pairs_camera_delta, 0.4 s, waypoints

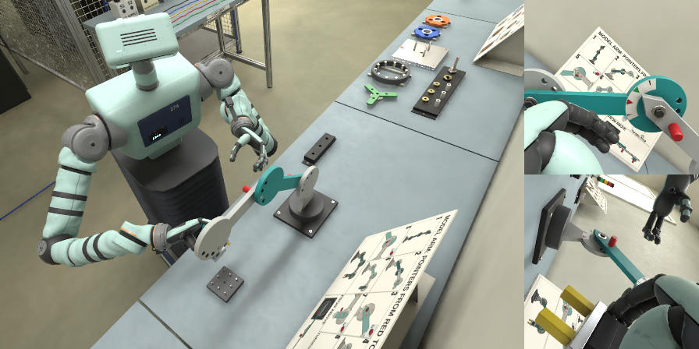R -110 170 809, 84 53 -15, 55 -82 15, 31, tips 13 17 104, 18 60 105, 3 60 106. L -44 -32 858, -34 76 -56, -94 -32 14, 50, tips 13 -8 105, 18 -70 106, 3 -71 106. Base. Camera 831, -6 -66 -75

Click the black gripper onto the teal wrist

R: position x=-7 y=+18 z=-8 rotation rx=-14.0 ry=-3.5 rz=+5.6 grip=-15 thumb thumb_x=+1 thumb_y=+21 thumb_z=-5 index index_x=-1 index_y=-14 index_z=-4 middle middle_x=+0 middle_y=-8 middle_z=-2 | L: position x=+0 y=+0 z=+0 grip=+1 thumb thumb_x=+0 thumb_y=+0 thumb_z=+0 index index_x=+0 index_y=+0 index_z=+0 middle middle_x=+0 middle_y=+0 middle_z=+0 | base forward=+0 left=+0 turn_left=+0.0
